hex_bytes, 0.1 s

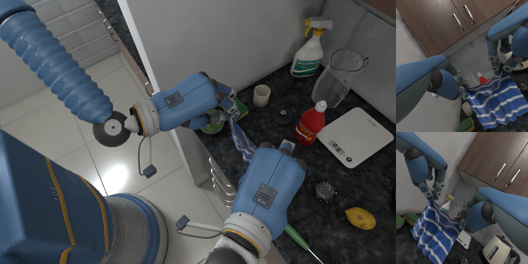R 130 607 240, 34 79 52, 44 -62 66, 0, tips 25 68 198, 43 82 200, 10 85 200, -18 69 90. L 24 592 382, 55 79 29, -69 62 -37, 0, tips 28 -69 198, 43 -87 201, 10 -81 199, -19 -69 90. Camera 865, -9 87 48, 99 10 0

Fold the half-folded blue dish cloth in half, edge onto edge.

7F18027F47FA7D681DFFF8008008008008008008008008008008008007FC8208077FC7F07DFFFF800800800800800800800800800800800800
